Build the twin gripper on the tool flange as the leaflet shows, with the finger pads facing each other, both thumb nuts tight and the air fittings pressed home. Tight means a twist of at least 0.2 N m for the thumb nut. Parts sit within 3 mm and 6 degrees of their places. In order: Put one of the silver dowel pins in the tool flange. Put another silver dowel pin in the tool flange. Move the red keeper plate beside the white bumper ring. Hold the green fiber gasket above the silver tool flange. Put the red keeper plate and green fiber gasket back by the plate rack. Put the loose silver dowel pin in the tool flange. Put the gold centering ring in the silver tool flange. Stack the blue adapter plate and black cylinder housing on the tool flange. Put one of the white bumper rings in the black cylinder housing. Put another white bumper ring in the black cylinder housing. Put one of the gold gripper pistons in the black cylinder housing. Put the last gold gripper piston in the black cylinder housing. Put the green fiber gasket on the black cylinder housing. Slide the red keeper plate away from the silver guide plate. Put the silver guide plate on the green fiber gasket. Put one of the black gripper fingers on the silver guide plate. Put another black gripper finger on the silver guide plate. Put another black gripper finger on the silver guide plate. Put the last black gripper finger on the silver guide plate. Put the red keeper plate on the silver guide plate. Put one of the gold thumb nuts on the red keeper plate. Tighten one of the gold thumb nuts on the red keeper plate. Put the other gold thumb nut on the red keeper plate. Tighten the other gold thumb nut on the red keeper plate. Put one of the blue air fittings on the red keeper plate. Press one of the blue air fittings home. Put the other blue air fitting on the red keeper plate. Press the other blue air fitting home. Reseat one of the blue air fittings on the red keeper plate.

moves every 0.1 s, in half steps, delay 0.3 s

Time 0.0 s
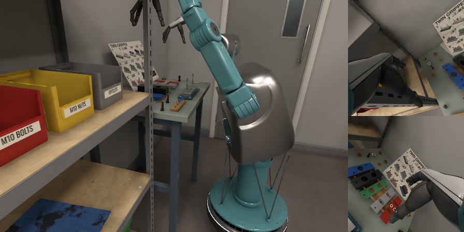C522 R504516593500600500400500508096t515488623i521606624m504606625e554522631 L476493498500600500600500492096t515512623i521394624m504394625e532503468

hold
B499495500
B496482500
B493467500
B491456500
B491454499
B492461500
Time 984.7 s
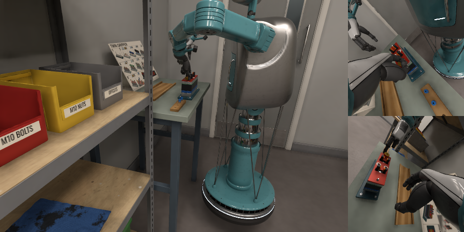C522 R520545599500600499434499425052t515513625i524580625m507580625e575494678 L517557528497599487471487405000t533422594i530394623m506460564e531489447

L485500510
L487500511i498494498
L491500513
L494500514i499493497
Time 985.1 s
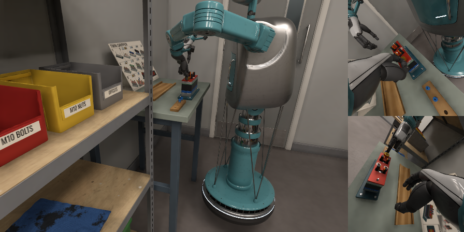C522 R520545599500600499434499425052t515513625i524580625m507580625e575494678 L514557528497599487471487405000t533422594i527395623m506460564e531490448

L497500517i500492497
L500500518i501491497
L504500518i502488496
L508500516i502489496
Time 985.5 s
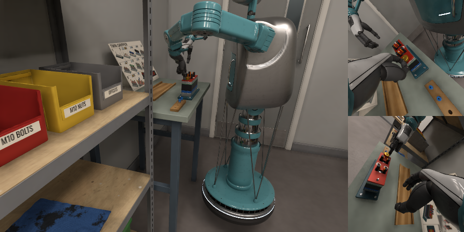C522 R520545599500600499434499425052t515513625i524580625m507580625e575494678 L512557530497599487471487405000t533422594i526396623m506460564e529490450

L511500513i502491496
L512500512
L513500509i503498499e499490507
Re498506501 L513500505i503501500
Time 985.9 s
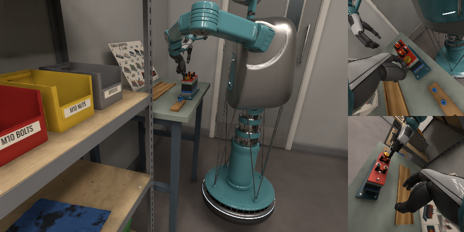C522 R520546599500600499434499425052t515513625i524580625m507580625e575494678 L512557534497599487472487405000t533422594i525385619m506460564e528490453

L514502502i503504502e500496500
L512504501i502503501
L511496499i502504502
L514498493i501505502
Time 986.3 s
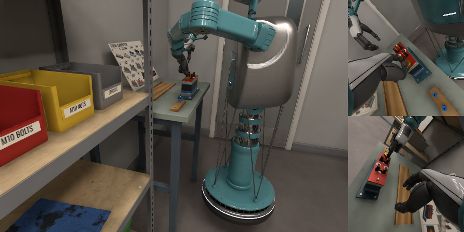C522 R520546599500600499434499425052t515513625i524580625m507580625e575493678 L515558535497599487472487405000t533422594i528383618m506460564e528489453

L511500490
L506502490i500506503
L504500489
L502500486i499507503
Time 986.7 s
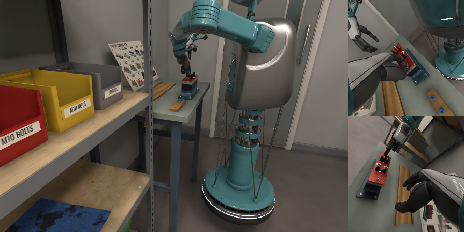C522 R520545599500600499434499425052t515513625i524580625m507580625e575495678 L517557534497599487472487405000t533422594i530386619m506460564e528488453

L501502484i499508503
L497502484i498508503
L493500486i497508503
L490500489i497507503
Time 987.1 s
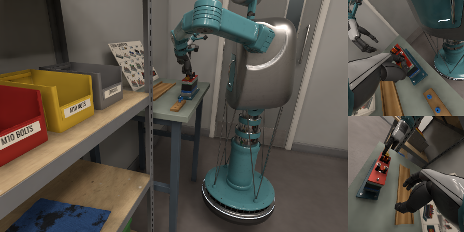C522 R520545599500600499434499425052t515513625i524580625m507580625e575495678 L519557532497599488472487405000t533422594i531387620m506460564e530488450

L489500490i497506502
L486500494i497503501
L487500495i497503501
L486500498i497501500
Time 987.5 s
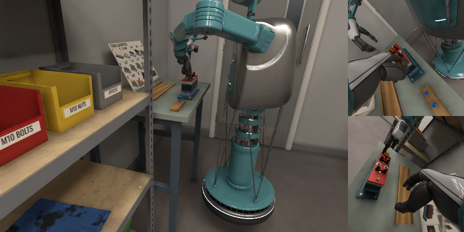C522 R520545599500600499434499425052t515513625i524580625m507580625e575495678 L518557529497599487471487405000t533422594i530395623m506460564e531489448

L485500501i497500500
L484500503i497499500
L487500506i501494498
L490500507i502494498
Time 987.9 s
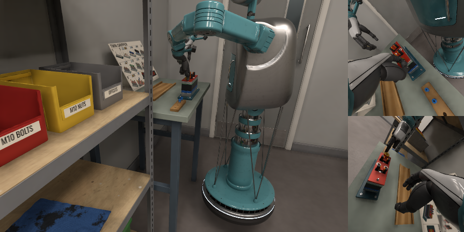C522 R520545599500600499434499425052t515513625i524580625m507580625e575495678 L515557528497599487471487405000t533422594i528397624m506460564e531490447

L492500511i502497499e494492512
L493500512i501495498
L496500515
L499502516i500493498
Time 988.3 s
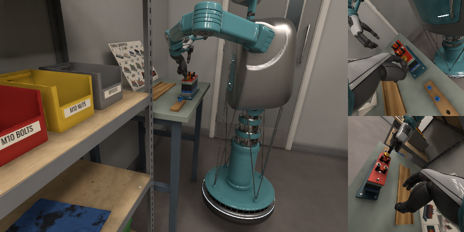C522 R520545599500600499434499425052t515513625i524580625m507580625e575495678 L512557529497599487471487405000t533422594i528396624m506460564e530490449

L501502515i500491497
L505502511i501490497
Li502489496
Li504488496
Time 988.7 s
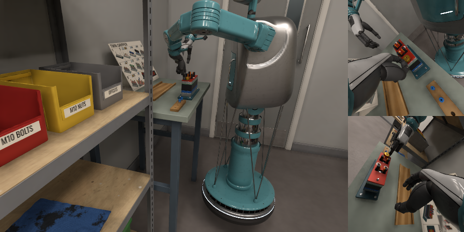C522 R520546599500600499434499425052t515513625i524580625m507580625e575494678 L511557532497599487472487405000t533422594i527398624m506460564e529489451

Li505488495
Li505489495
Li506491495
hold
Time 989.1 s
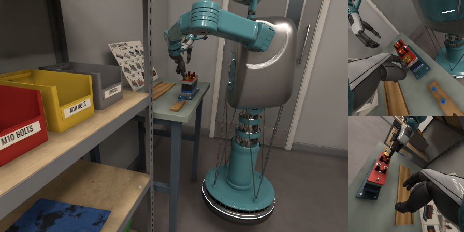C522 R520546599500600499434499425052t515513625i524580625m507580625e575494678 L511558532497599487472487405000t533422594i526391622m506460564e528489452

Li506496498
Li505500499
Li505501500
Li505503501
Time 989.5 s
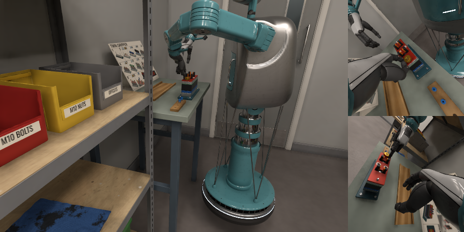C522 R520546599500600499434499425052t515513625i524580625m507580625e576494678 L511558533497599487473487405000t533422594i528383618m506460564e528489452

L507498501i505504501
L509498505i505504502
L512500507i505505502
L515500508
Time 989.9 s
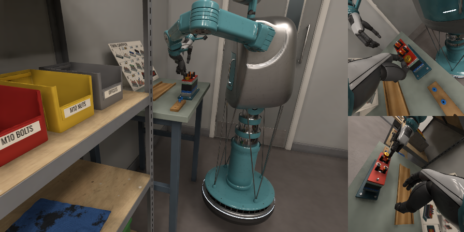C522 R520546599500600499434499425052t515513625i524580625m507580625e576494678 L511558533497599487473487405000t533422594i529383618m506460564e528489452

L517500507i505503501
L519500502i505504501
L520500499
L518500496i504505502
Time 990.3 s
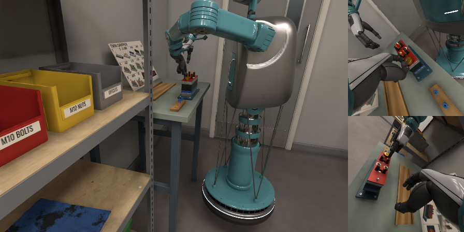C522 R520546599500600499434499425052t515513625i524580625m507580625e576494678 L512557535497599487473487405000t533422594i529387620m506460564e528489453

L517500494
L515502490i502506502
L510502489i501507503
L507500488i500507503
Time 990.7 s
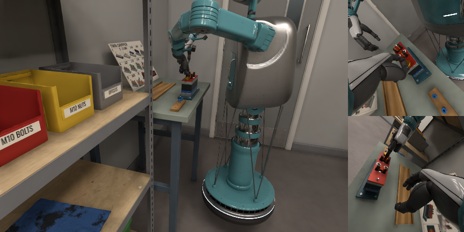C522 R520546599500600499434499425052t515513625i524580625m507580625e576494678 L516557535497599487473487405000t533422594i531386619m506460564e528488453

L506500486i499508503
L504500485
L500500487
L497500488i497503501
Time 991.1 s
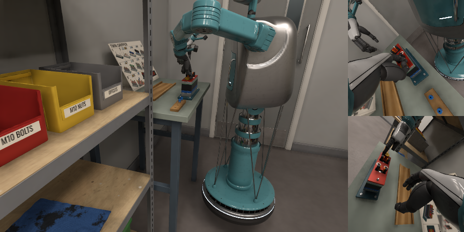C522 R520546599500600499434499425052t515513625i524580625m507580625e576494678 L518557533497599488472487405000t533422594i534390621m506460564e529489451

L495500489i497502500
L492500488i497500500
L491500491i497499500
L490500494i496499500
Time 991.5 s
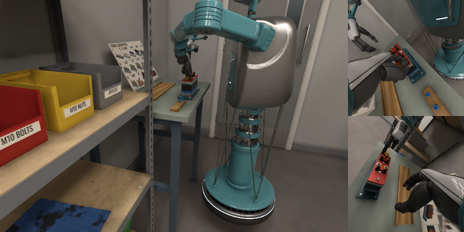C522 R520546599500600499434499425052t515513625i524580625m507580625e576494678 L518557530497599487471487405000t533422594i533395623m506460564e530489449

L487500495i496498499
L486500498i496497499e499494503
L483498502i495498500
L480498505
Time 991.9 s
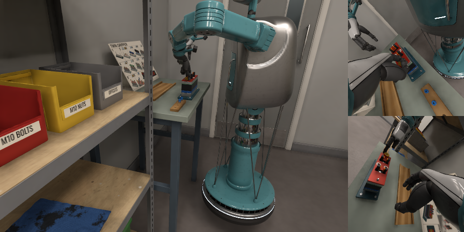C522 R520545599500600499434499425052t515513625i524580625m507580625e576494678 L516557528497599487471487405000t533422594i532394622m506460564e531490448

L480498510i494497499
L484500512i494494498
L491502513i495493498
L495500513i497491497
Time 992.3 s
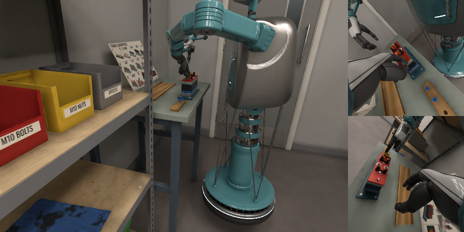C522 R520545599500600499434499425052t515513625i524580625m507580625e575494678 L514557528497599487470487405000t533422594i531395623m506460564e531490448

L497500517i497492497
L500500518i499492497
L505500515i500492497
L508500512i501493497
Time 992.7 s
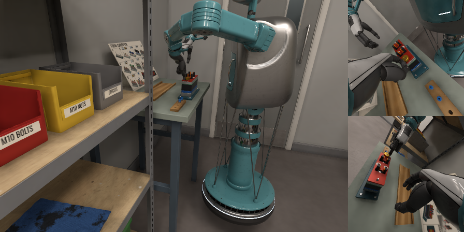C522 R520545599500600499434499425052t515513625i524580625m507580625e575494678 L511557530497599487471487405000t533422594i524394623m506460564e529490450

L508500512i502496499
L510500511i503499500
L511500508i506502501
L512500503i504503501
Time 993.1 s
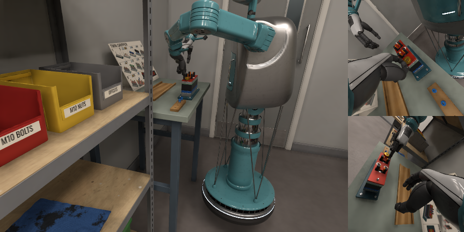C522 R520545599500600499434499425052t515513625i524580625m507580625e575494678 L512557533497599487472487405000t533422594i523385619m506460564e528489453

L513500500
L513500498i503504501
L513500496i503505502
L512500492i503507502
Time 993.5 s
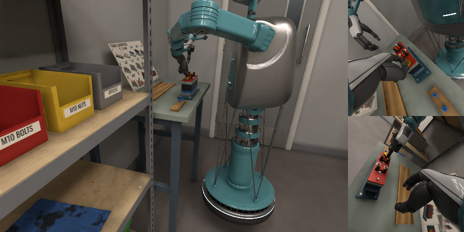C522 R520546599500600499434499425052t515513625i524580625m507580625e575494678 L515557535497599487472487405000t533422594i527385619m506460564e527489453

L509502491i502507502
L507502488i502508503
L506500486
L502500486i499506503e508494489
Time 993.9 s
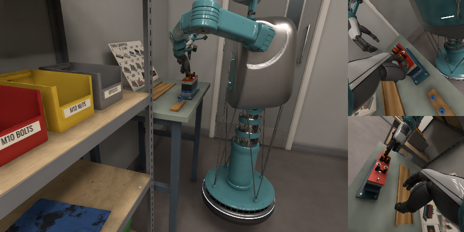C522 R520546599500600499434499425052t515513625i524580625m507580625e575494678 L517557534497599487472487405000t533422594i530387620m506460564e528489452

Re498506501 L498500486i498506502
L496500487e508500489
Re498506501 L493502486
L490498489i497503501e507494492
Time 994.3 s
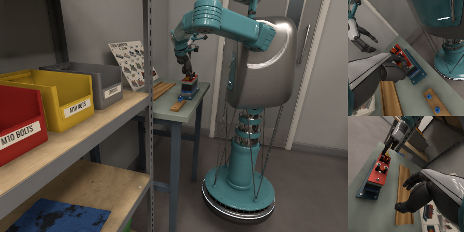C522 R520545599500600499434499425052t515513625i524580625m507580625e576493678 L519557532497599488471487405000t533422594i532390621m506460564e530488450

L489500490
L486498494i497501501
L487500495i497499500
L486500498i496498500
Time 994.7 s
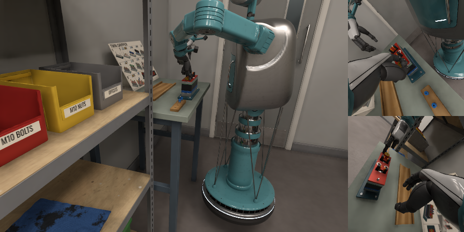C522 R520545599500600499434499425052t515513625i524580625m507580625e575495678 L517557529497599487471487405000t533422594i531396623m506460564e531489448

L482500500i496497499
L482500504i496496499
L482500509i495496499
L481500511i495495498
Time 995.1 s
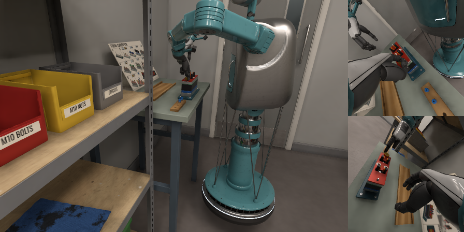C522 R520545599500600499434499425052t515513625i524580625m507580625e575494678 L516557528497599487470487405000t533422594i532395623m506460564e531489448

L483500515i493494498
L484500517i492493498
L489502519i492490497
L494502520i492489497
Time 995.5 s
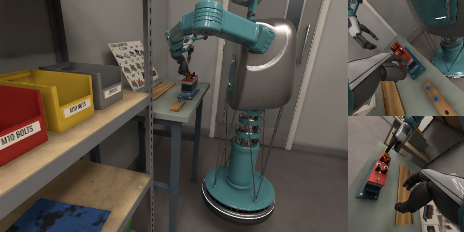C522 R520545599500600499434499425052t515513625i524580625m507580625e575494678 L513557529497599487469487406000t533422594i533398623m506460564e530490450

L496502520i492485495
Li494482494
Li496485494
Li498493497
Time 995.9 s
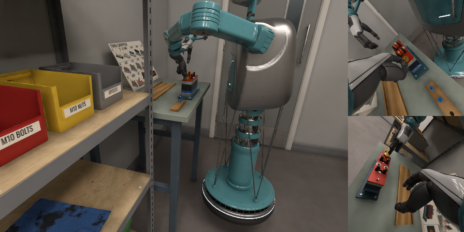C522 R520546599500600499434499425052t515513625i524580625m507580625e575494678 L512557531497599488470487405000t533422594i526400624m506460564e529490451

Li504502501
L501500502i506507503
L502500504i506507503
L503500505i503505502
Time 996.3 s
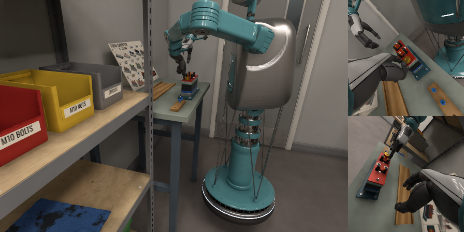C522 R520545599500600499434499425052t515513625i524580625m507580625e575494679 L512557533497599487471487405000t533422594i520382618m506460564e528489452

L504502505i503505502
L506502504i504504501
L508502503i504504501
L509502505i505502501
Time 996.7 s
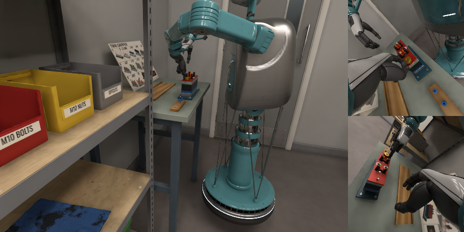C522 R520546599500600499434499425052t515513625i524580625m507580625e575494678 L512557534497599487472487405000t533422594i525388621m506460564e528489453

L511502504i505501500
L512502501i506501500
L512502501i506501500
L513500500i507501500
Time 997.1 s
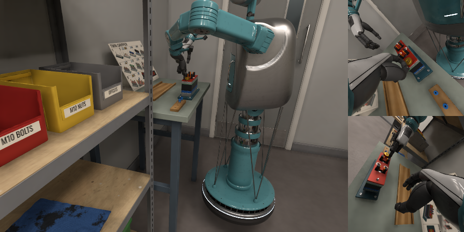C522 R520546599500600499434499425052t515513625i524580625m507580625e575494678 L513557535497599488473487405000t533422594i526391622m506460564e527489453

L514500498i507501500
L514502498i508501500
L516502497
L515500495i507503501
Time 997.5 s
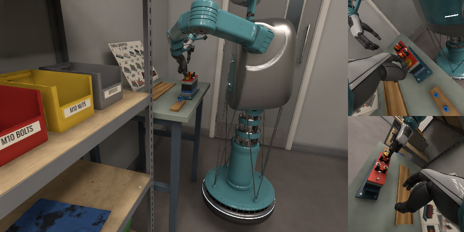C522 R520546599500600499434499425052t515513625i524580625m507580625e575494678 L514557536497599488473487405000t533422594i526391621m506460564e527489454

L508500494i504505502
L505502493i503506502
L505502493i501506502
L505500493i499505502
